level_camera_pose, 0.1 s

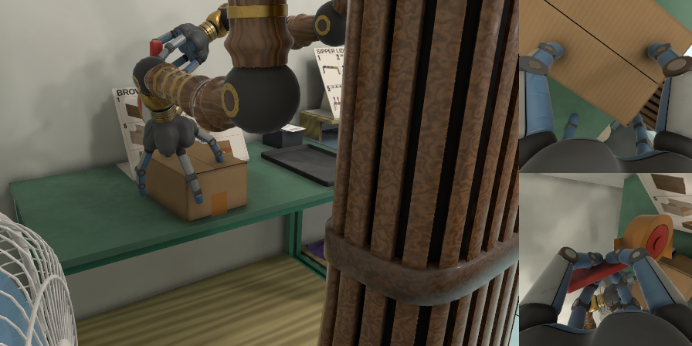R -294 154 1330, -71 50 -50, 69 64 -35, 24, tips 0 -20 176, 18 -4 176, -3 23 176, -21 7 175. L -193 388 1088, 12 91 39, 86 -29 42, 190, tips 0 105 179, 105 0 179, 0 -105 179, -105 0 179. Base. Camera 1296, 0 33 94, 100 -1 0
R426538583429550450569564465024t500500500i500500500m500500500r500500500 L452597522512591539586471542190t500500500i500500500m500500500r500500500 B500500500

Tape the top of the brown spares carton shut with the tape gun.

R426547582428551453569563463008t497520487i475521481m519472481r522477486 L452599522512593536586473543175t500495502i489496504
